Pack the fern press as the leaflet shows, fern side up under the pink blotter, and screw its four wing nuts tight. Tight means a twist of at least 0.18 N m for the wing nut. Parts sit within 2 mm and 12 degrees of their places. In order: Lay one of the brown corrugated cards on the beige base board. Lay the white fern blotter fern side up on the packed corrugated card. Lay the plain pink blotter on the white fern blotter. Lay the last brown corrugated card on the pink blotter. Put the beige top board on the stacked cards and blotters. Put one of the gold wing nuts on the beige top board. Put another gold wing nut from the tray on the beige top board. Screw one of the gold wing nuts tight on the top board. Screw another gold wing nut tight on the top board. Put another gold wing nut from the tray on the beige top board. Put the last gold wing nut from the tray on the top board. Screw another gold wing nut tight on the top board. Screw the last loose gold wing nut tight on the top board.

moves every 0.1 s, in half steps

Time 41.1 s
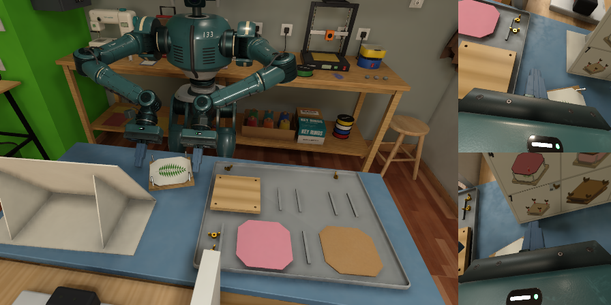C536 R435630411492567426401500511000e377574489 L478630406492567426401500510000e549569472

B501504500
B503508500
B505513501
B506517501
B507521501
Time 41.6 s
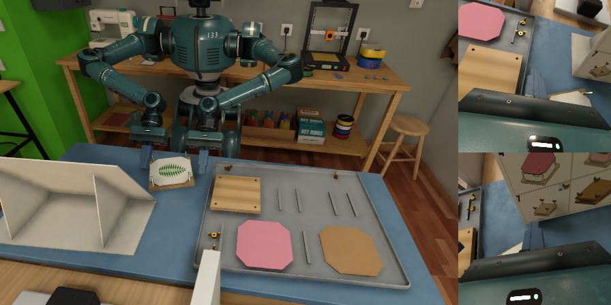C536 R441630408492567426401500511000e381574487 L484630403493567426401500510000e554569470

B508524501
B510528501
B511531501
B511534501
B512536502
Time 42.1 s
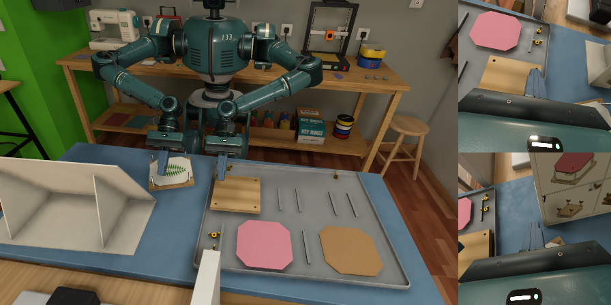C536 R455630402493567426401500510000e396574480 L498630397493567426400500510000e569569464

B513538502
B513539502
B513539501
B514539501
B514539501
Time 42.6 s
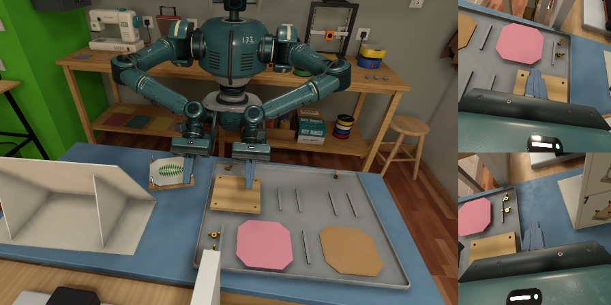C536 R477630392493567426400500510000e416574470 L520630388493566426400500509000e588569456

B513539502
B513538502
B512536502
B512534501
B510531501
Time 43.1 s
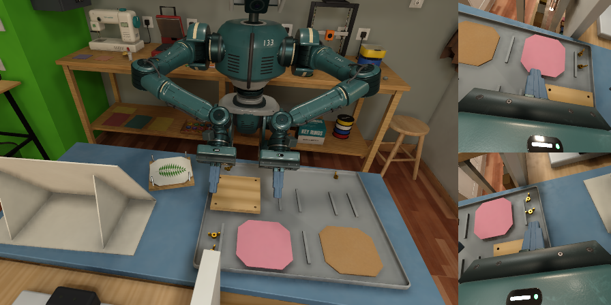C536 R496630383493567426400500509000e435574462 L540630379494567426400500509000e608569448

B510528501
B508525501
B507521501
B506518501
B505513501
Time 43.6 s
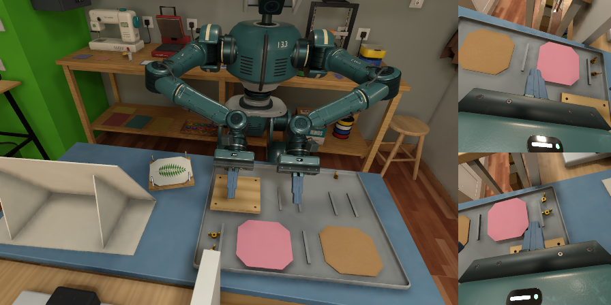C536 R508630379494567426400500509000e447574456 L551630375494567426400500508000e620569443

B503509500
hold
hold
hold
hold
